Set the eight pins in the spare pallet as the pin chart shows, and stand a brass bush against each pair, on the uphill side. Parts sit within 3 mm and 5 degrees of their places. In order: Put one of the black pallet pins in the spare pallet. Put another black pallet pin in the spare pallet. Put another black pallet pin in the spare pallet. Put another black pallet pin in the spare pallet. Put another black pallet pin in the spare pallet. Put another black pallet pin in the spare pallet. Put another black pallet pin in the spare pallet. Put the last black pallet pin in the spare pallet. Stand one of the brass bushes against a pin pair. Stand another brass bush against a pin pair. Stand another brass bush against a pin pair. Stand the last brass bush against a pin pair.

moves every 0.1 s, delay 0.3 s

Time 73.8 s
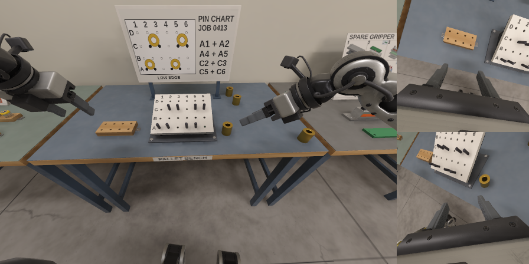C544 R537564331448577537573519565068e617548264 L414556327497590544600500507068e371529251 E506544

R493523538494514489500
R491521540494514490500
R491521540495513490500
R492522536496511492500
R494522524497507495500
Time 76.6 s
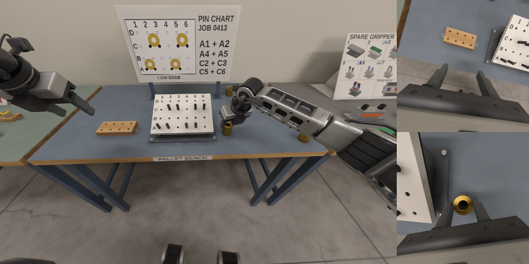C544 R532597362489593536595500530044e587553290 L414556328496590544600500507068e371529251 E506544

R482460490504495499500
R472457485506491499500
R462459483507489499500
R456466483507488498500
R451473485508487498500
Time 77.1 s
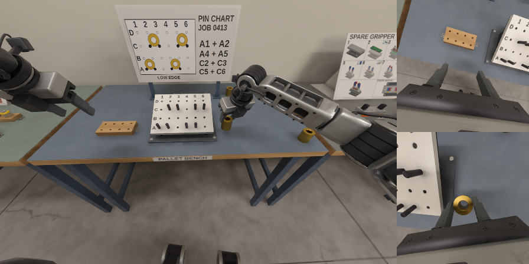C544 R528586360488592538594498533044e587548291 L414556327496590544600500507068e371529251 E506544

R447479488509486498500
R445484491509486498500
R443489493509486498500
R442492495509487498500
R442495496508487498500
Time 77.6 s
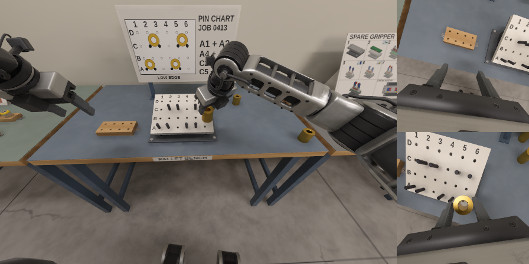C544 R505569352482586547584489553044e577542297 L414556328496590544600500507068e371529251 E506544

R444499498508487498500
R448504500508488498500
R462509502506491499500
R478512504503495500500
R492509504502498500500
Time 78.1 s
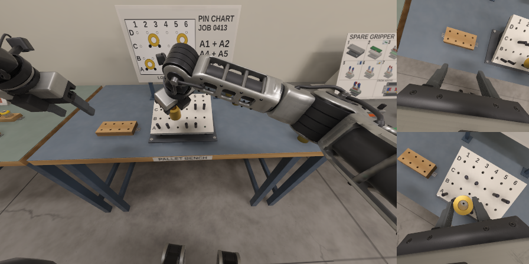C544 R474567350473580554568476569044e557539301 L414556327496590544600500507068e371529251 E506544

hold
hold
hold
hold
hold
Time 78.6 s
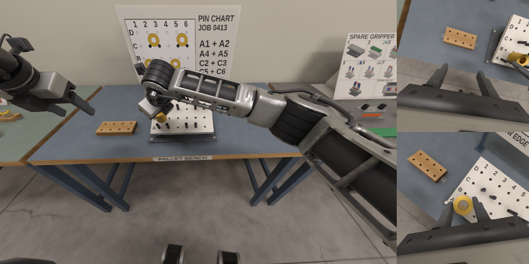C544 R462571351469577556561471574044e548540300 L414556327496590544600500507068e371529251 E506544

R502505502
R503511504
R502515506
R500515505
R500513504
R500509503
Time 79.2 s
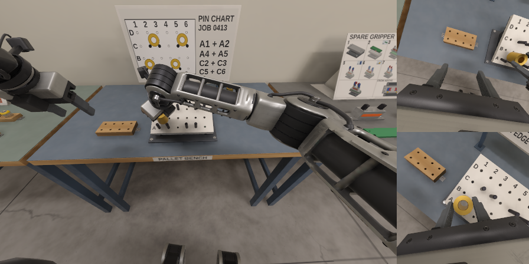C544 R463574352469577556561471574044e548541300 L414556327496590544600500507068e371529251 E506544

R500506501
hold
R500500499
hold
hold
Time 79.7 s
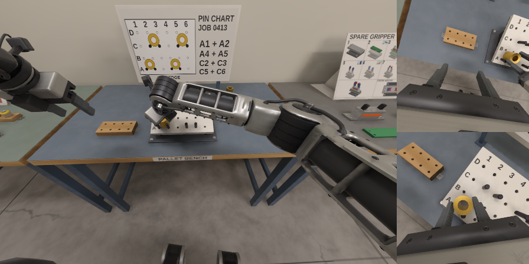C544 R463580354469577556561471574044e548544299 L414556327496590544600500507068e371529251 E506544

R500501500500500500513
hold
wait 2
R503496498
R507490496499501500500
R519486494499503501500
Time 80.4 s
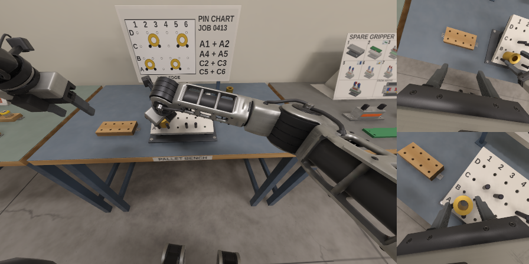C544 R463581354469577556561471574057e548545299 L414556328496590544600500507068e371529251 E506544

R534486493498505501500
R546488494497507501500
R552492495497507501500
R554497496497507501500
R555499498497508501500
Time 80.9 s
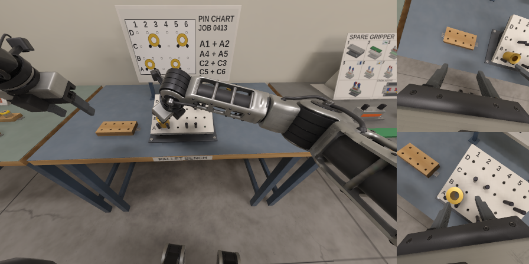C544 R474575351471578556565473571057e556543300 L414556328497590544600500507068e371529251 E506544

R555501498496508501500
R555501498496508501500
R555502499497508501500
R555502499497508501500
R555503499496509501512
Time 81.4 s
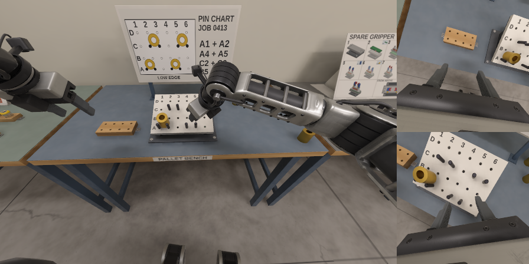C544 R502573350477580555575479562057e579544296 L414556328497590544600500507068e371529251 E506544

R555503499496509501500
R554503499497509502500
R554503500497509502500
R554503500496509501500
R554503500496509501500
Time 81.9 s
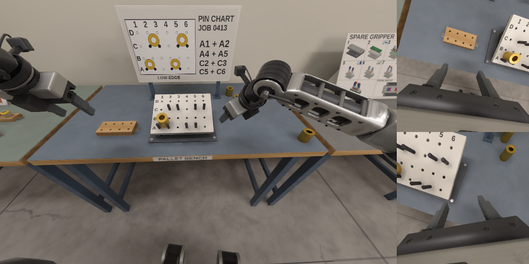C544 R532574349483583554585484551069e600545285 L414556328497590544600500507068e371529251 E506544

R554504500496510502500
R555505501496511502500
R555505502496511501500e516492479
R554505502495511501500
R554505502495511502500
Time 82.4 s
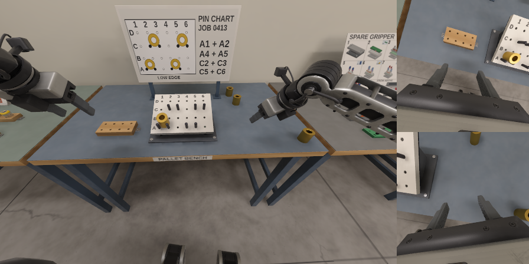C544 R560576349489586550593490536069e614544271 L414556328496590544600500507068e371529251 E506544

R554507502495512502500
R554508503496513502500
R553509503496513502500
R551513503495512502500
R549517503495511502500
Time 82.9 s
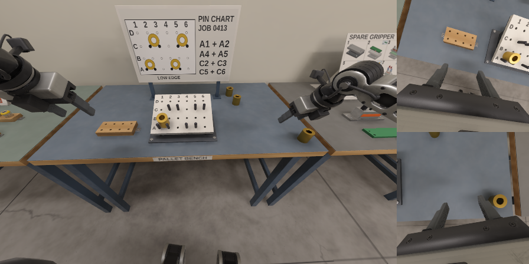C544 R589580350496590544599496516069e620542261 L414556328496590544600500507068e371529251 E506544

R539519502497509501500
R524518501498506500500
R511514500499503500500
R503507500
hold
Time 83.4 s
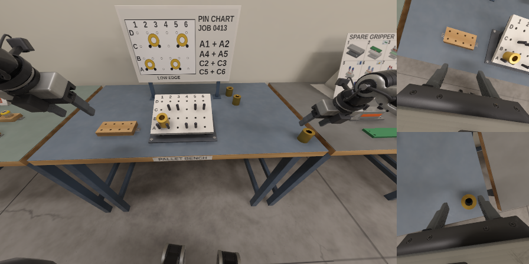C544 R614588352501593538600500497069e621542259 L414556327496590544600500507068e371529251 E506544

hold
hold
hold
R500508500
R501517500
R501522500
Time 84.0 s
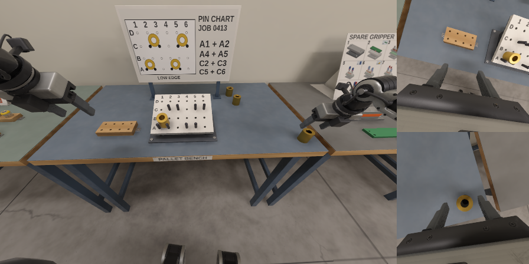C544 R615590352502593537600500495069e621543259 L414556328496590544600500507068e371529251 E506544

R501520500
R500513500
R500506500
hold
hold
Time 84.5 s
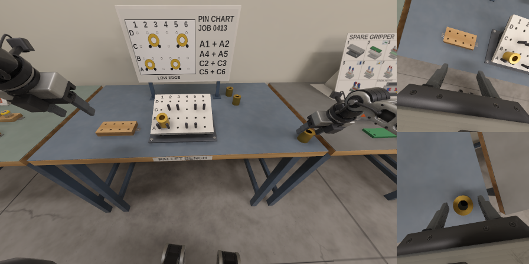C544 R616599351502593537600500495069e621546259 L414556328496590544600500507068e371529251 E506544

R500500500500500500460
R500500500500500500460
R500500500500500500460
R500500500500500500490
R500499500500500500490
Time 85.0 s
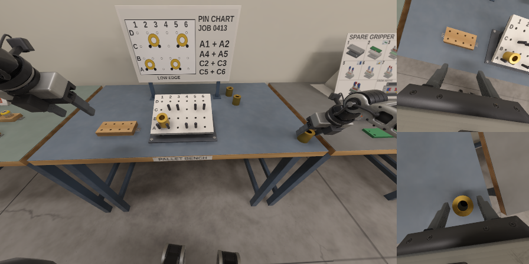C544 R616600351502593537600500495049e621546259 L414556328496590544600500507068e371529251 E506544

R500496500500500500490
R499491500
R492482502501500500500
R482476504502499500500
R469472506503498499500
R458473507503498499500
R452474508504498500500
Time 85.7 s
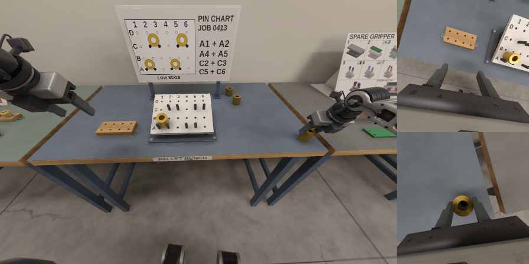C544 R614597351501593537600500495044e620546259 L414556327496590544600500507068e371529251 E506544

R450478508504498500500
R450479508504497500500
R449481508504497500500e488496519
R449481508504497500500e485495522
R449481508504497500500e482496524
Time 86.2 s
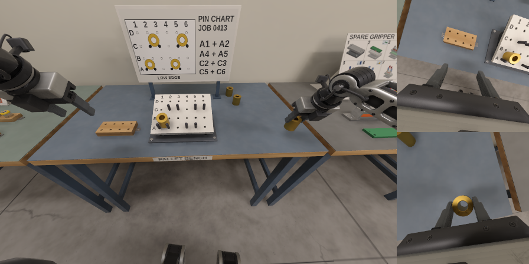C544 R593584355501590543600499499044e618544265 L414556328496590544600500507068e371529251 E506544

R448482508504497500500e480497524
R449482509505497500500
R448482509505497500500
R448482509505497500500
R448483509505497500500
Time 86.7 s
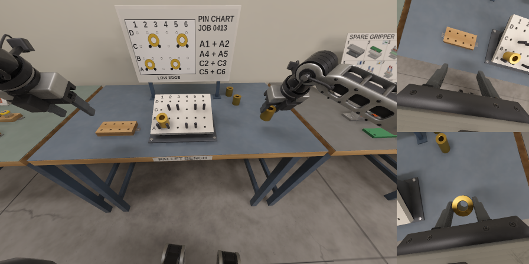C544 R566575360499587549600499504044e609542277 L414556327496590544600500507068e371529251 E506544

R449484509505497499500
R448485509506496499500
R447485510506496500500
R448487510507496500500
R448489511508495500500
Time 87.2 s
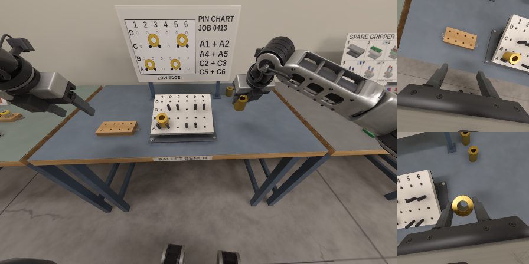C544 R538567365497583556600497509044e594540290 L414556327496590544600500507068e371529251 E506544

R449494512508495500500
R453499513507495500500
R468506512505496499500
R483510510
R495508505
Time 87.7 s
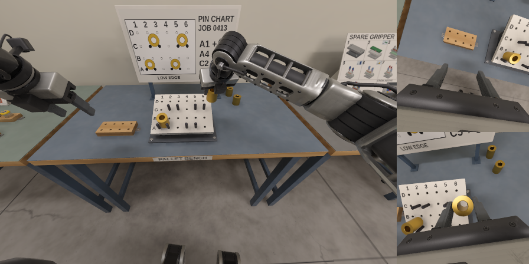C544 R510561371493575565598495517044e574537298 L414556327496590544600500507068e371529251 E506544

R499502501501500501500
hold
hold
hold
R500505501
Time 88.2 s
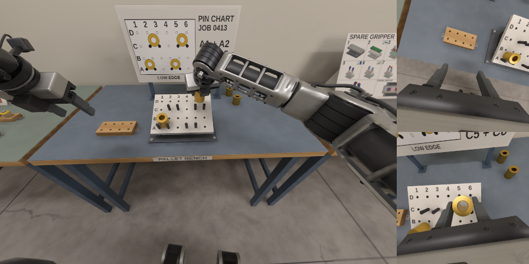C544 R501565375491572568598494520044e566539300 L414556327496590544600500507068e371529251 E506544

R500511503
R500515505
R500515505
R500514504
R500510502
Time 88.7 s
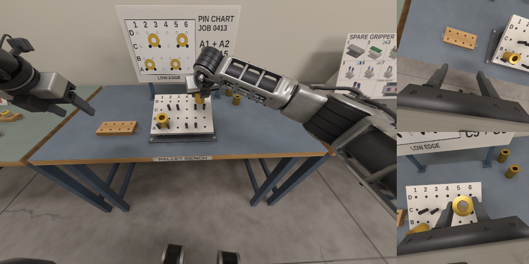C544 R501567376491572569598494520044e566540300 L414556327496590544600500507068e371529251 E506544

R500505501
R500502500
hold
hold
R500501500500500500513
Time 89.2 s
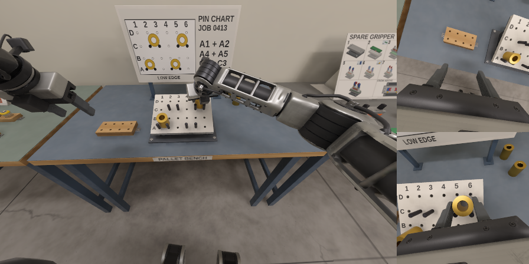C544 R501574378491572569598494520044e565543299 L414556327496590544600500507068e371529251 E506544

hold
hold
hold
R500496497
R502488493
R509479487499501500511
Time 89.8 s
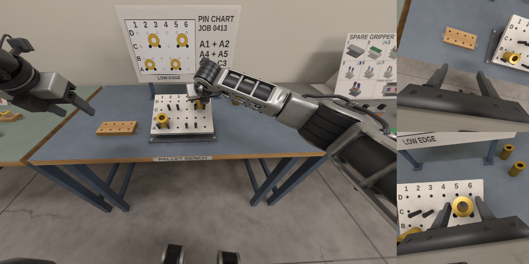C544 R501574378491572569598494520057e565543299 L414556328496590544600500507068e371529251 E506544

R521475480498502500500
R533477476498502500500
R541483475497502500500
R539489479497502500500
R530494485
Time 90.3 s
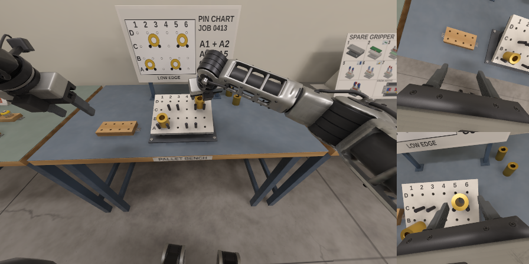C544 R505567373491573568598494519068e571540299 L414556328497590544600500507068e372529251 E506544

R518498491
R508500496
hold
hold
B501500500
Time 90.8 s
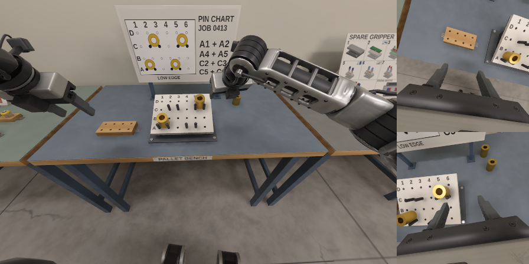C544 R522561363493575566598495517068e587539294 L414556328496590544600500507068e371529251 E506544

B508500497
B522500491
B537499485
B550499481
B557499479
R501501501 B558499478
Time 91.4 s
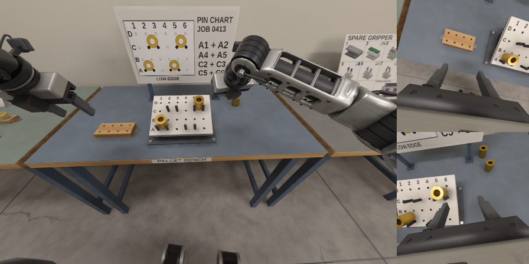C544 R522561363493575566598495517068e587539294 L414556328497590544600500507068e372529252 E506544

B554499479
B546499481
R499499499 B534500486
B518500493
L499499498 B506500502
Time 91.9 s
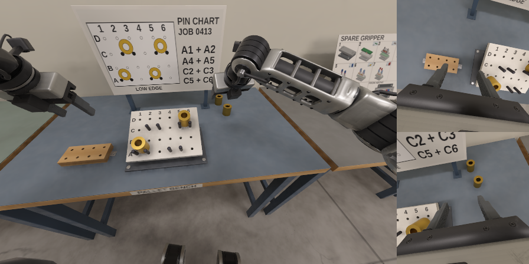C544 R522561363493575566598495517068e587539293 L414556327496590544600500507068e371529251 E506544

B502500514
B505500529
R499501501 L499501501 B511500544
L499501500 B515501556
R499500500 B517501565
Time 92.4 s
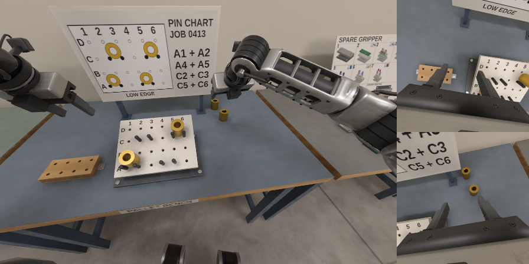C544 R522561363493575566598495517068e587539294 L414556328496590544600500507068e371529252 E506544

R498500500 L499500499 B518501570
B518501573
B518501572
B517501568
B515501560
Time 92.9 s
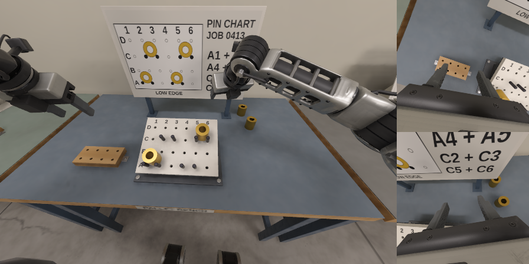C544 R522561363493575566598495517068e587539294 L414556327496590544600500507068e371529251 E506544

R501500500 B512501549
B509500536
L501500501 B505500521
R502500499
L501500500
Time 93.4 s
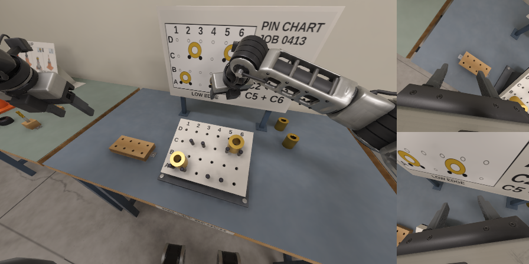C544 R522561363493575566598495517068e587539294 L414556327497590544600500507068e371529250 E506544

hold
R500500500
hold
hold
R505492498
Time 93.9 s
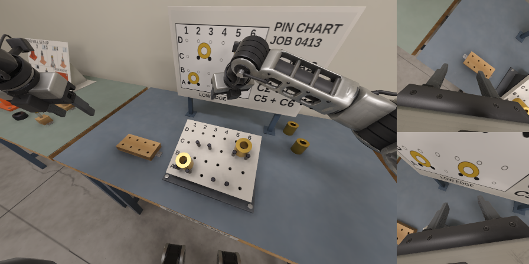C544 R522561363493575566598495517068e587539293 L414556327496590544600500507068e371529251 E506544

R513486495
R528488490499501500500
R542497485498502500500
R550505483498502500500
R552511482498502500500
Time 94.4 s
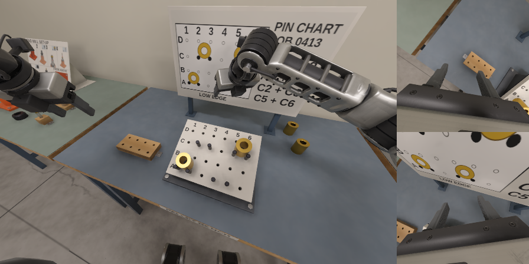C544 R526558361493575566598495517068e589538293 L414556327496590544600500507068e371529251 E506544

R551514481497503501500
R551516482496503501500
R551517482495504500500
R552519483493506500500
R551521483492507501500
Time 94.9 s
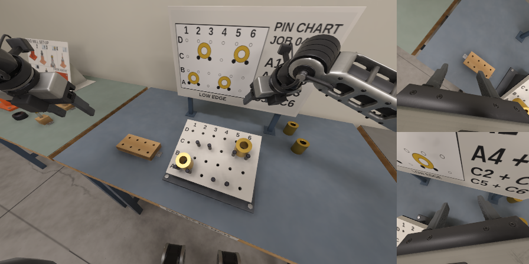C544 R552562352495578563599497512068e609540278 L414556327497590544600500507068e371529251 E506544

R551523484491508501500
R551525484489510502500
R549527485487511502500
R545530486487511501500
R539532488489510501500e504499490
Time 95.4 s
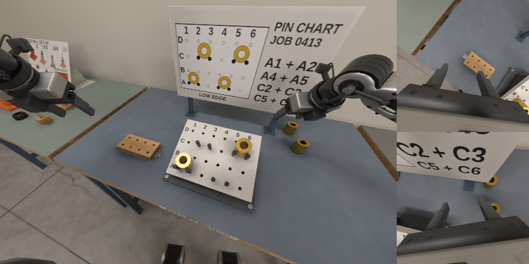C544 R580573343501585552600499501068e621541260 L414556327496590544600500507068e371529251 E506544

R527530492492507501500
R515523496496504500500
R505513498
R501504499500501500500
hold
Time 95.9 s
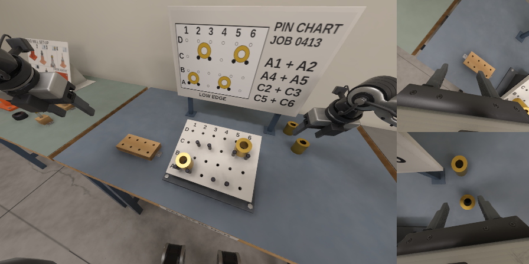C544 R599588337505594534599500484068e625541252 L414556327496590544600500507068e371529251 E506544

hold
hold
R501507500500497500500
R502514500500495500500
R502519500500494500500
R502517500500495500500
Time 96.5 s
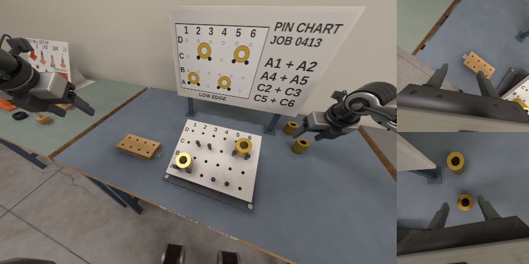C544 R600590336506594534599500483068e625542251 L414556327496590544600500507068e371529251 E506544

R502512500500497500500
R501505500
hold
hold
R500500500500500500460
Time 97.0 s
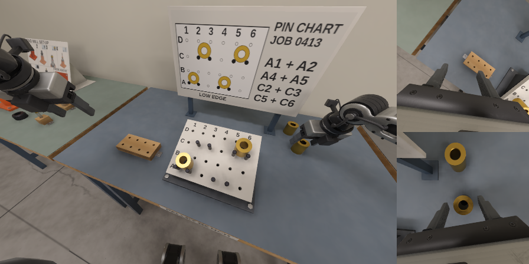C544 R601598336503594534600500491068e625544250 L414556327496590544600500507068e371529251 E506544

R500500500500500500460
R500500500500500500460
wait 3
R500500500500500500460
R500500500500500500490
R500499500500500500490
R500496500500500500490
